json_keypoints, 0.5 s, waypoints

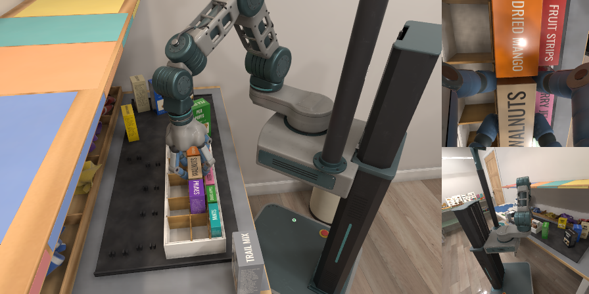R 261 353 118, -10 -8 -99, -99 10 10, 53, tips 0 -37 156, 36 0 157, 0 35 157, -37 0 157. Base. Camera -158 868 704, 42 -66 -62, -85 -53 -1
{"arm": {"points": [273.4, 362.9, 237.2, 296.8, 349.4, 114.8, 224.8, 357.0, 121.8], "thumb": [0.0, -36.5, 156.3], "index": [35.5, 0.0, 156.5], "middle": [0.0, 35.2, 156.6], "ring": [-36.7, 0.0, 156.7]}, "base": [0.0, 0.0, 0.000]}

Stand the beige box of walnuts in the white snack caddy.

{"arm": {"points": [273.2, 362.2, 237.4, 303.9, 348.2, 114.3, 217.4, 357.3, 122.6], "thumb": [0.0, -45.7, 156.6], "index": [45.4, 0.0, 156.7], "middle": [0.0, 45.2, 157.0], "ring": [-46.0, 0.0, 157.0]}, "base": [-0.1, 0.1, 0.000]}
